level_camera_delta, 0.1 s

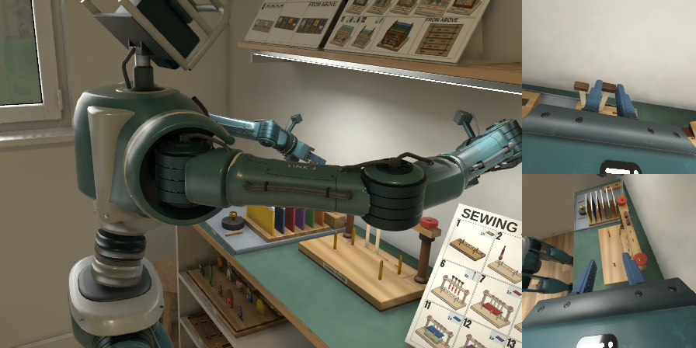R 346 315 971, -37 60 71, 88 -1 47, 47. L 192 421 1501, 78 48 40, 45 0 -89, 25. Base. Camera 615, 1 30 95, 100 -2 0

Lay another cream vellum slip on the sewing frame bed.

L499482501500500500475 B500500500
